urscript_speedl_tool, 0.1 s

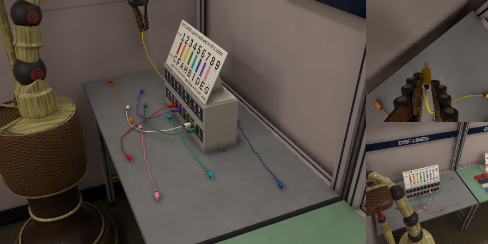R -212 615 1930, 10 98 16, 97 -5 -25, 13. Base. Camera 1737, -1 52 85, 100 3 0

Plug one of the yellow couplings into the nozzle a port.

speedl(in_tool([-0.200, -0.140, -0.092, -0.06, -0.02, 0.56]), a=5)
rq_move(255)
set_base([0.000, 0.000, 0.00])
